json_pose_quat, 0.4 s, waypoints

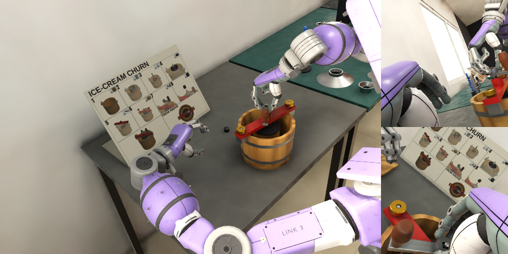R 509 42 976, -2 6 -100, 96 26 0, 17, tips 15 30 124, 24 60 125, 6 64 125, -10 43 56. L 571 254 943, 4 -74 -67, -36 61 -71, 44, tips 15 -18 124, 23 -76 125, 7 -76 125, -10 -40 66. Base. Camera -19 678 1557, 66 -44 -61, -64 -76 -14
{"right": {"position": [0.509, 0.042, 0.976], "rotation": [0.026, -0.606, -0.795, -0.020], "gripper": 0.017, "thumb": [0.015, 0.030, 0.124], "index": [0.024, 0.060, 0.125], "middle": [0.006, 0.064, 0.125], "ring": [-0.010, 0.043, 0.056]}, "left": {"position": [0.571, 0.254, 0.943], "rotation": [0.057, 0.173, -0.896, 0.405], "gripper": 0.044, "thumb": [0.015, -0.018, 0.124], "index": [0.023, -0.076, 0.125], "middle": [0.007, -0.076, 0.125], "ring": [-0.010, -0.040, 0.066]}, "base": [0.000, 0.000, 0.000]}

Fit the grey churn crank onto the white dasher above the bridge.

{"right": {"position": [0.508, 0.042, 0.971], "rotation": [0.033, -0.606, -0.794, -0.021], "gripper": 0.002, "thumb": [0.015, 0.052, 0.116], "index": [0.022, 0.052, 0.122], "middle": [0.006, 0.051, 0.119]}, "left": {"thumb": [0.016, -0.017, 0.124], "middle": [0.007, -0.077, 0.125], "ring": [-0.010, -0.041, 0.065]}}
